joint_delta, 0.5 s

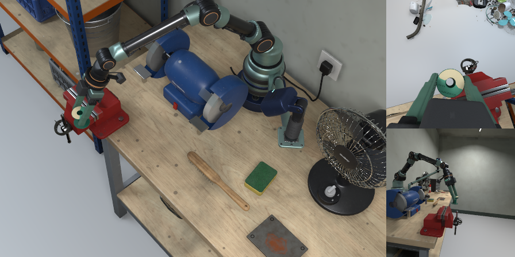R joints -26 41 68 45 0, 561 271 189, 40 19 -90, 43 -90 0, 48. Camera 221 1252 1619, 0 -56 -83, -100 -5 3

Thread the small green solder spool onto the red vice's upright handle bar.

R554635251612498496
